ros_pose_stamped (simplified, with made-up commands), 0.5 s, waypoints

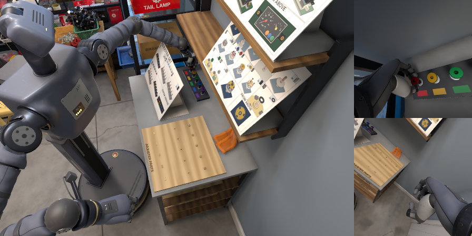R 441 -300 352, 0 0 -100, 76 65 0, 11, tips 17 28 107, 17 66 108, 6 43 74, -10 40 66, -21 39 60. L 383 741 66, -9 -12 -99, -58 -80 14, 19, tips 15 -31 124, 25 -65 125, 5 -64 125, -10 -40 60, -21 -40 54. Base. Camera 661 -401 1082, -19 55 -81, 95 31 -1
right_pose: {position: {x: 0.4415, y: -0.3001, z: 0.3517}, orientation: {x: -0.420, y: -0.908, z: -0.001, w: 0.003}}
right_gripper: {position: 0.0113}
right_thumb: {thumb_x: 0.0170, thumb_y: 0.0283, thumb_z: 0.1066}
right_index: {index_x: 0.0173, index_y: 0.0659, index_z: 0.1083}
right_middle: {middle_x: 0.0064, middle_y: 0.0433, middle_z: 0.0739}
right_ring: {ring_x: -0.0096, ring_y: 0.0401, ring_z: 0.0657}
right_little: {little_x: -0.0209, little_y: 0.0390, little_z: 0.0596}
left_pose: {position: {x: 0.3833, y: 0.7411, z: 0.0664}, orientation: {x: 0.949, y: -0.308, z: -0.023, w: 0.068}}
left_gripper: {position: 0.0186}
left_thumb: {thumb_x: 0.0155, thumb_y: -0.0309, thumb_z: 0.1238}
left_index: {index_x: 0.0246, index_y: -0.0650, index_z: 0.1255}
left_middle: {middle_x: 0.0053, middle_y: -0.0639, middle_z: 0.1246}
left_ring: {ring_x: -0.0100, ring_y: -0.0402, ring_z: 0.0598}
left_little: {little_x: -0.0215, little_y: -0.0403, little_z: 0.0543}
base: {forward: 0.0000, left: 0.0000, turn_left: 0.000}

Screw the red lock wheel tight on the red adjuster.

right_pose: {position: {x: 0.4419, y: -0.3011, z: 0.3517}, orientation: {x: -0.417, y: -0.909, z: -0.001, w: 0.002}}
right_gripper: {position: 0.0116}
right_thumb: {thumb_x: 0.0170, thumb_y: 0.0284, thumb_z: 0.1066}
right_index: {index_x: 0.0171, index_y: 0.0658, index_z: 0.1082}
right_middle: {middle_x: 0.0064, middle_y: 0.0434, middle_z: 0.0731}
right_ring: {ring_x: -0.0096, ring_y: 0.0400, ring_z: 0.0657}
right_little: {little_x: -0.0213, little_y: 0.0391, little_z: 0.0589}
left_pose: {position: {x: 0.3833, y: 0.7411, z: 0.0664}, orientation: {x: 0.802, y: -0.593, z: -0.044, w: 0.057}}
left_gripper: {position: 0.0052}
left_thumb: {thumb_x: 0.0143, thumb_y: -0.0343, thumb_z: 0.1232}
left_index: {index_x: 0.0231, index_y: -0.0612, index_z: 0.1245}
left_middle: {middle_x: 0.0061, middle_y: -0.0621, middle_z: 0.1248}
left_ring: {ring_x: -0.0099, ring_y: -0.0419, ring_z: 0.0561}
left_little: {little_x: -0.0216, little_y: -0.0416, little_z: 0.0517}
base: {forward: 0.0000, left: 0.0001, turn_left: 0.001}
